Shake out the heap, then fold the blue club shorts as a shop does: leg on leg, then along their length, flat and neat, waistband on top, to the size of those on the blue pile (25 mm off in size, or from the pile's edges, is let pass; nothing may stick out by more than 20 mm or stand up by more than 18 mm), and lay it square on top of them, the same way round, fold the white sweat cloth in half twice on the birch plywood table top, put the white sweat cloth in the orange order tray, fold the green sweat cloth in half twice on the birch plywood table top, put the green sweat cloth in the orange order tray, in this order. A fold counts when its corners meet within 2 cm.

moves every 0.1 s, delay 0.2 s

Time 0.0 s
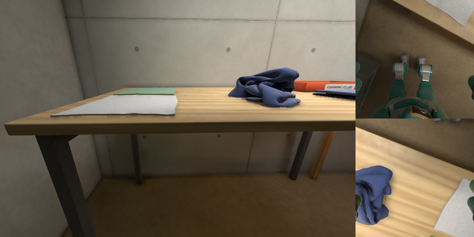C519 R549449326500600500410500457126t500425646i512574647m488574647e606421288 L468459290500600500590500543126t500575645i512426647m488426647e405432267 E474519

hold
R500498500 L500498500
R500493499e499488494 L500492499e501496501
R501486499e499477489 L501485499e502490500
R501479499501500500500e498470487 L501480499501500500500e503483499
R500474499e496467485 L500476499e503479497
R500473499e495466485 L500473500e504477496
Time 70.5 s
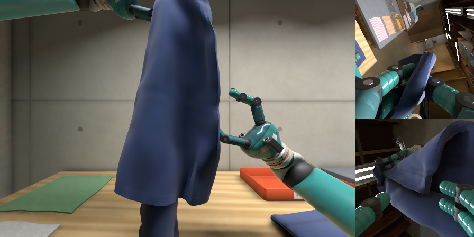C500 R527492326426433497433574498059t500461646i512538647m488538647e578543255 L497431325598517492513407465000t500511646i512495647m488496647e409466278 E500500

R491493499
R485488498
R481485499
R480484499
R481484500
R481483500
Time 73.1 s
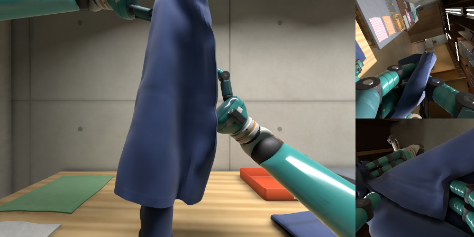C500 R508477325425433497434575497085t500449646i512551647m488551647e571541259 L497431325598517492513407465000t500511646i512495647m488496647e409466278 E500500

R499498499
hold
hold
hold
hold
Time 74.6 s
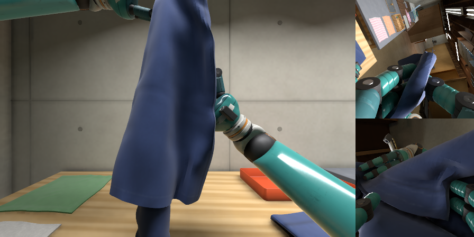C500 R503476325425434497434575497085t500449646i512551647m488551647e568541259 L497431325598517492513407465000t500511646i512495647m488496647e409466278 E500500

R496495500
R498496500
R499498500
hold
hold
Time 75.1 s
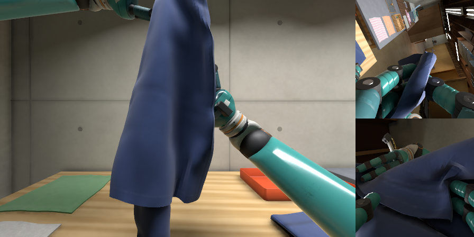C500 R501474324425434497434575497085t500449646i512551647m488551647e567540260 L497431325598517492513407465000t500511646i512495647m488496647e409466278 E500500

hold
hold
R501499500t500504500i500498500m500498500
Rt500506500i500495500m500495500
R501499499
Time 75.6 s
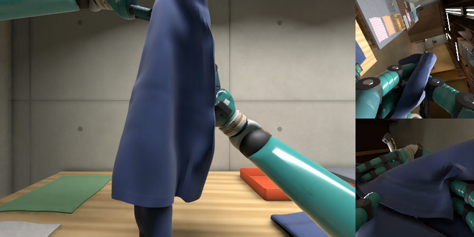C500 R501474324425434497434575497085t500449646i512551647m488551647e567540260 L497431325598517492513407465000t500511646i512495647m488496647e409466278 E500500

R502499499t500502500i500495500m500495500
R502499499i500495500m500495500
R501498499i500495500m500495500
R501498500t500502500i500495500m500495500
R502498500t500503500i500495500m500495500
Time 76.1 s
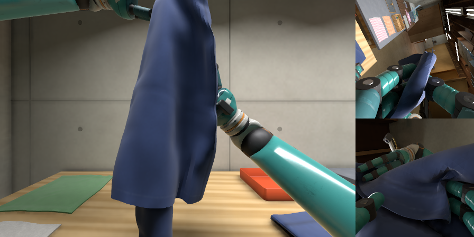C500 R502473324425434497434575497073t500454646i512544647m488544647e568540260 L497431325598517492513407465000t500511646i512495647m488496647e409466278 E500500

R502498500t500503500i500495500m500495500
R502498499500501501500t500504500i500495500m500495500
Rt500504500i500495500m500495500
R501499500t500505500i500495500m500495500
R501498500t500505500i500495500m500495500
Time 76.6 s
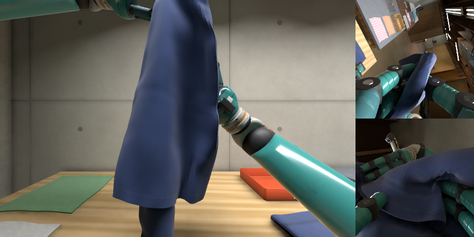C500 R503472324426433498433574498063t500458646i512538647m488538647e568540260 L497431325598517492513407465000t500511646i512495647m488496647e409466278 E500500

Rt500505500i500495500m500495500
R501499500t500505500i500495500m500495500
Rt500505500i500495500m500495500
Rt500505500i500495500m500495500
Rt500506500i500495500m500494500
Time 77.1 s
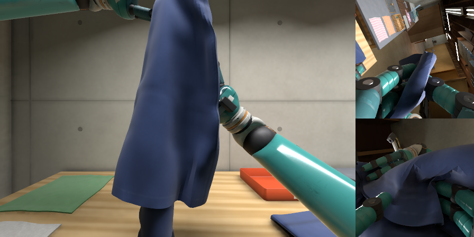C500 R504472324426433498433574498049t500465646i512531647m488531647e568540260 L497431325598517492513407465000t500511646i512495647m488496647e409466278 E500500

Rt500506500i500495500m500494500
Rt500506500i500495500m500494500
R500501500t500506500i500495500m500494500
R501503500t500506500i500495500m500494500
R502505500t500506500i500494500m500494500
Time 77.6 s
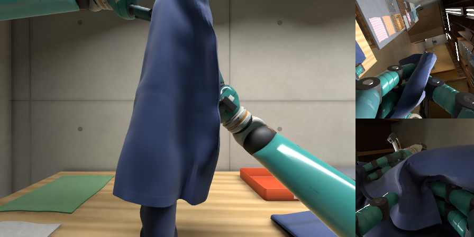C500 R504472324426433498433574498033t500473646i512524647m488523647e568540260 L497431325598517492513407465000t500511646i512495647m488496647e409466278 E500500

R503505499501499500500t500506500i500494500m500494500
R503505499t500506500i500494500m500494500
R502504500t500506500i500494500m500494500
R502504500t500507499i500494499m500494499
R501503500t500507499i500494499m500494499
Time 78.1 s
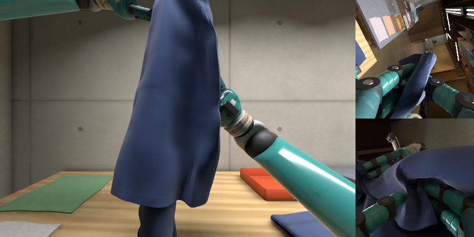C500 R505474324426433497433574498017t500482646i512516647m488515647e569541259 L497431325598517492513407465000t500511646i512495647m488496647e409466278 E500500

Rt500506500i500494500m500494500
R500500500t500506500i500495500m500495500
Rt500507499i500494500m500494500
Rt500508499i500493499m500493499
Rt500503499i500492499m500493499
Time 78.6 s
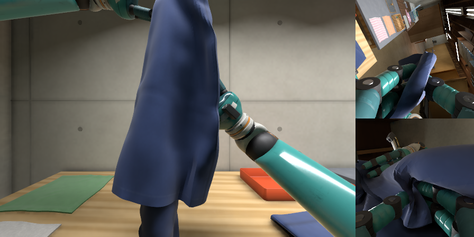C500 R505475324426433497433574498005t500488647i512511648m488508647e569541259 L497431325598517492513407465000t500511646i512495647m488496647e409466278 E500500

Ri500491499m500493499
Rt500512495i500490496m500491496
Rt500525488i500482491m500483491
Rt500535479i500475485m500476485
Rt500536477i500473484m500474484
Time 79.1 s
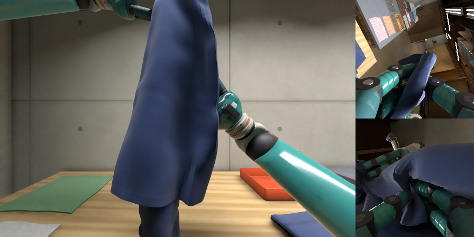C500 R505475324426433497433574498001t500488647i512508648m488504648e569541259 L497431325598517492513407465000t500511646i512495647m488496647e409466278 E500500

hold
hold
hold
hold
hold
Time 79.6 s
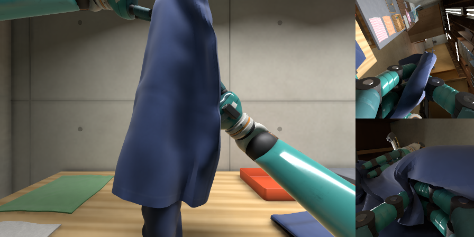C500 R505475324426433497433574498000t500489647i512508648m488504647e569541259 L497431325598517492513407465000t500511646i512495647m488496647e409466278 E500500

hold
hold
hold
hold
hold
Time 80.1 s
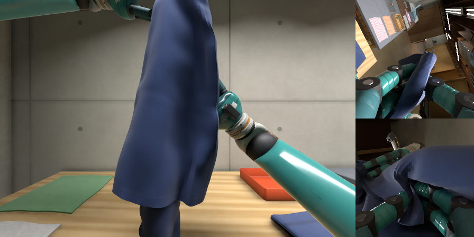C500 R505475324426433497433574498000t500489647i512508648m488504647e569541259 L497431325598517492513407465000t500511646i512495647m488496647e409466278 E500500

hold
hold
hold
R507498500499500497500 L498500500500500501500
R515495501497499494500 L496501499500499502500
R523490502496499492500 L494503499500498502500
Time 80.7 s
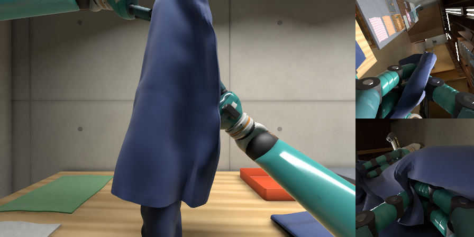C500 R505475324426433497433574497000t500489647i512508648m488504647e570541259 L497431325598517492513407465000t500511646i512495647m488496647e409466278 E500500

R527487502495499490500 L493505499500497502500
R529484502494499489500 L492505499500497502500
R530483503494498488500 L492505499500497503500
R529482503494498488500 L492505500500496503500
R526481503493499488500 L493505500500496503500
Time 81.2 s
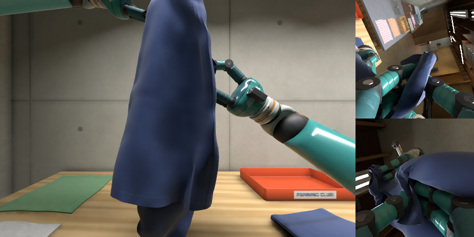C500 R520468326414450501450586488000t500489647i512508648m488505647e590532262 L493433325598522497519408465000t500511646i512495647m488496647e405466276 E500500

R520481502493499487500 L495505499500497503500
R516481503493498487500 L496505499500497503500
R511480503493499488500 L497505500500497503500
R506479502492500489500 L499506500500497503500
R502478501490501491500 L499505499500498504500
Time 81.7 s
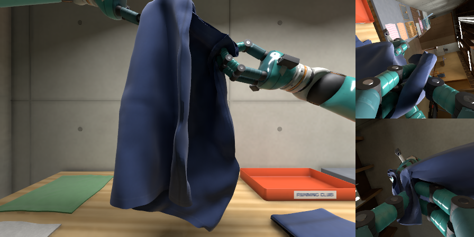C500 R530459327405469503470592477000t500489647i512508648m488505647e606514265 L491436325596526503526409467000t500511646i512495647m488495647e400466273 E500500

R501477501489502492500 L500506499500498504500
R500477501488502492500 L501506499499498504500
R500476502488502492500 L501506499499498504500
R500475502489503493500 L501506500500497504500
R499474501489503493500 L501507500500497504500
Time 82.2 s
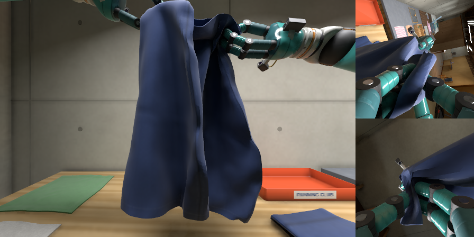C500 R530448328401487509485590459000t500490646i512508648m488505648e613496267 L491440325594533507534411469000t500510646i512495647m488496647e399464272 E500500

R499473500488502492500 L501507499499498504500
R500472500488502492500 L502507499499498504500
R500472501488503492500t500534479 L502507500500498504500
R498471502488503492500 L503507500500498504500
R497469501489503492500 L503507500499497504500
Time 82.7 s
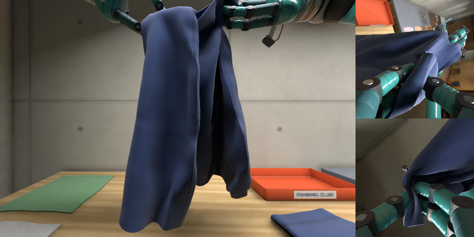C500 R530434329401504514495580440000t500490646i512508648m488505648e614476268 L492444325591540511541414471000t500510646i512495647m488496647e398463271 E500500

R498469501489503493500 L503507499499497504500
R499471501490503494500 L503507499500498504500
R499474501491502494500 L503507500500499504500
R499480501493502496500 L502506500499499503500
R500484501496502498500 L501506500
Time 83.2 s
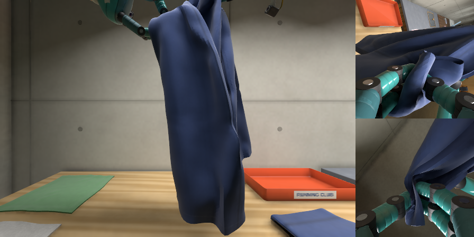C500 R528418330404523516503565424000t500491646i512509648m488506648e606456271 L494447325588546515548417473000t500511646i512495647m488496647e399461271 E500500

R502490501498501499500
hold
L498505499500500502500
hold
L497504500
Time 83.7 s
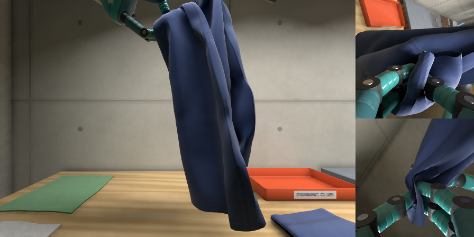C500 R527415330405528515505561421000t500492646i512509648m488507648e603452272 L495448325587547516549417474000t500511646i512495647m488497647e399460271 E500500

L497504500e497499498
Le497499498
hold
hold
L498503500
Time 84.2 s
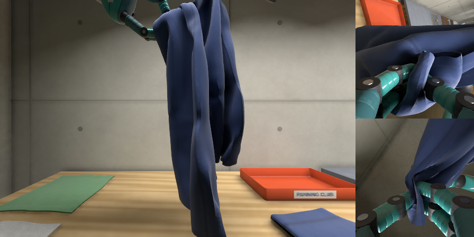C500 R528421330405528517504561420000t500492646i512509648m488507648e603457271 L496453326587547515549417474000t500511646i512495647m488497647e398465274 E500500

L500502500t500479488i500514492m500512493
L501501499t500510500i500484501m500482501
L502499499t500537500i500458500m500462501
L503497500t500538500i500458500m500454500
L505494500t500535499i500468499m500465499
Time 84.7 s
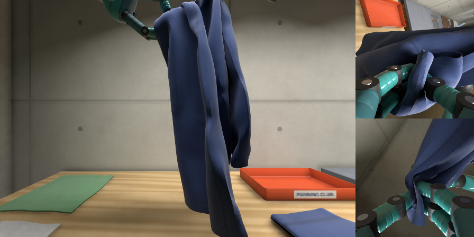C500 R528420330405527517503561421000t500492646i512509648m488507648e603457271 L496452326587548515550417474009t500516646i512489647m488490647e399464274 E500500

L504495500t500516498i500483498m500481498
L503496500t500506499
hold
hold
hold
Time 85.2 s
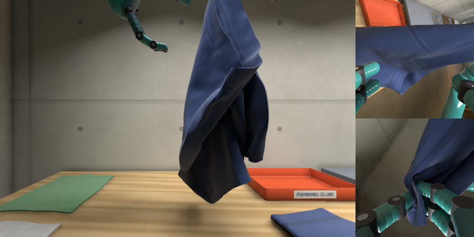C500 R529420331405526517503561421000t500492646i512509648m488507648e603457271 L498450326587548514550418474089t500554645i512448647m488448647e401462275 E500500

hold
hold
hold
R500499500 L489499498499498501500
L476498496498496502500
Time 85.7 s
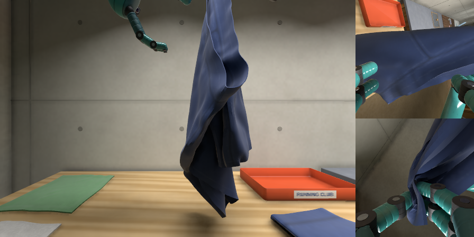C500 R529420330405526517503561421000t500492646i512509648m488507648e603457271 L498450326587548514550418473090t500554645i512447647m488447647e401462275 E500500

L464497493496495503500
L459498492495494504500
L465499492494493503500
L474500491493492501500
L484503491492492495500
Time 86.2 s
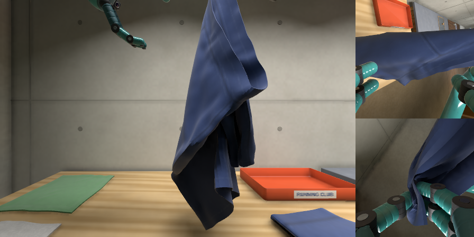C500 R529419330405526517503561421000t500492646i512509648m488507648e603457271 L482449323583553519556419483090t500554645i512447647m488447647e391461266 E500500

L491506491491492488500
L493511492491491485500
L494514492491491485500
L495517492491492485500e478513475
L496521492491492485500
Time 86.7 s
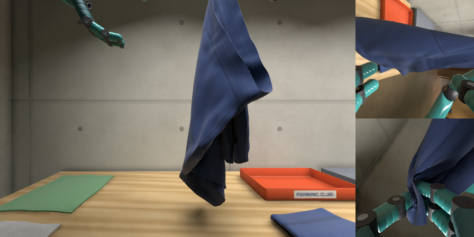C500 R529420331405526517503561421000t500492646i512509648m488507648e603457271 L475452319587542525542410505090t500554645i512447647m488447647e379467256 E500500

L496525492492492485500
L497529493492492485500
L497532493491492486500
L498534493491492486500
L499538492491491485500
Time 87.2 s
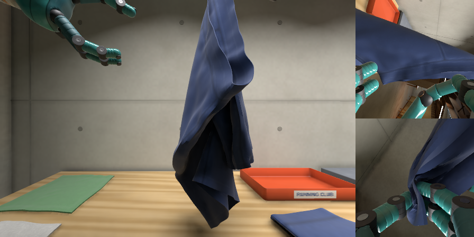C500 R529419331405526517503561421000t500492646i512509648m488507648e603457271 L473465315592522534514404525090t500554645i512447647m488447647e369474242 E500500

L499540492492491485500
L499538494493493487500
L500534495493494489500
L500527496495495491500
L500519497496497494500
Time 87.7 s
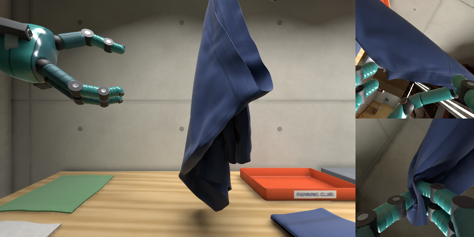C500 R529419331405526517503561421000t500492646i512509648m488507648e603457271 L472485311589504546484410540090t500554645i512447647m488447647e365489234 E500500

L500510499498498497500
hold
L501501500
hold
L500500500
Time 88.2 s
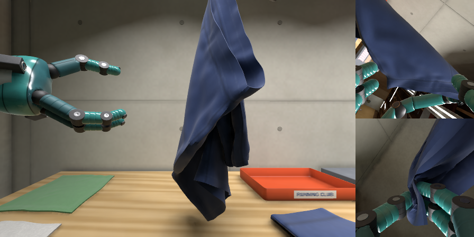C500 R529419330405526517503561421000t500492646i512509648m488507648e603457271 L472492310587500550475413543090t500554645i512447647m488447647e365495233 E500500

hold
hold
hold
hold
hold
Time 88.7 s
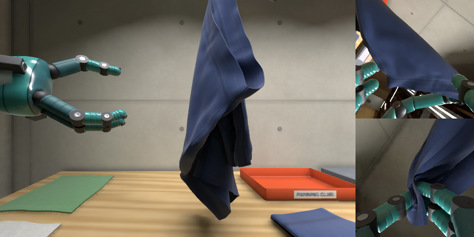C500 R529419331405526517503561421000t500492646i512509648m488507648e603457271 L472492310587500550475413543090t500554645i512447647m488447647e365495233 E500500

hold
hold
hold
hold
hold
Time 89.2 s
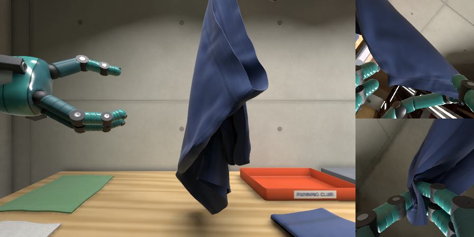C500 R529419331405526517503561421000t500492646i512509648m488507648e603457271 L472492310587500550475413543090t500554645i512447647m488447647e365495233 E500500

hold
hold
hold
hold
hold
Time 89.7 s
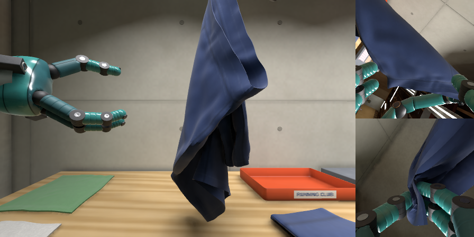C500 R529419331405526517503561421000t500492646i512509648m488507648e603457271 L472492310587500550475413543090t500554645i512447647m488447647e365495233 E500500

hold
hold
hold
hold
hold
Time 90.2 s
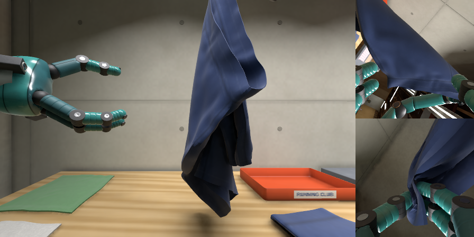C500 R529419331405526517503561421000t500492646i512509648m488507648e603457271 L472492310587500550475413543090t500554645i512447647m488447647e365495233 E500500

hold
hold
hold
hold
hold
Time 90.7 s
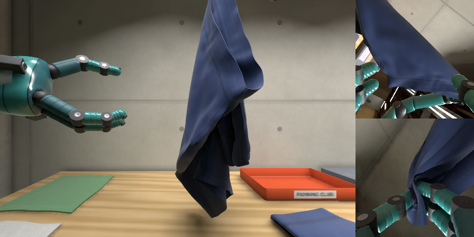C500 R529419331405526517503561421000t500492646i512509648m488507648e603457271 L472492310587500550475413543090t500554645i512447647m488447647e365495233 E500500

hold
hold
hold
hold
hold
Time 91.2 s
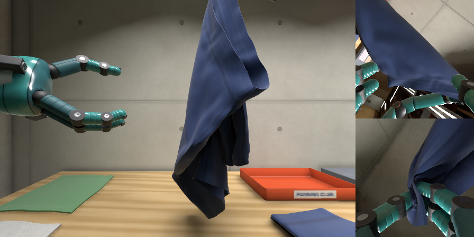C500 R529419331405526517503561421000t500492646i512509648m488507648e603457271 L472492310587500550475413543090t500554645i512447647m488447647e365495233 E500500

hold
hold
hold
hold
hold
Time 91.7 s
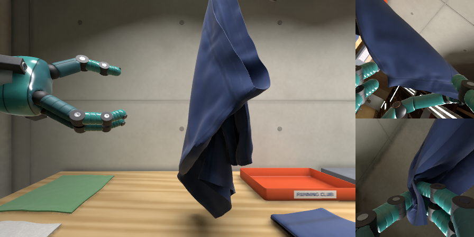C500 R529419331405526517503561421000t500492646i512509648m488507648e603457271 L472492310587500550475413543090t500554645i512447647m488447647e365495233 E500500

hold
hold
hold
hold
hold
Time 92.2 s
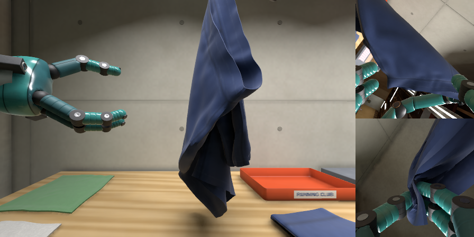C500 R529419331405526517503561421000t500492646i512509648m488507648e603457271 L472492310587500550475413543090t500554645i512447647m488447647e365495233 E500500

hold
hold
hold
hold
hold
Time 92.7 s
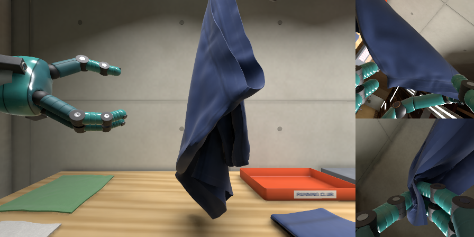C500 R529419331405526517503561421000t500492646i512509648m488507648e603457271 L472492310587500550475413543090t500554645i512447647m488447647e365495233 E500500

hold
hold
hold
hold
hold
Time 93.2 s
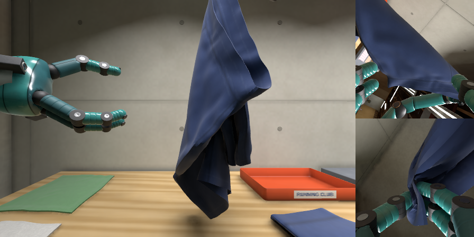C500 R529419331405526517503561421000t500492646i512509648m488507648e603457271 L472492310587500550475413543090t500554645i512447647m488447647e365495233 E500500

hold
hold
hold
hold
hold
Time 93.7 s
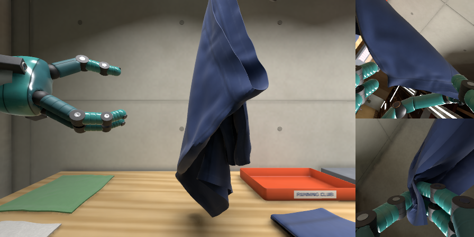C500 R529419331405526517503561421000t500492646i512509648m488507648e603457271 L472492310587500550475413543090t500554645i512447647m488447647e365495233 E500500

hold
hold
hold
hold
hold
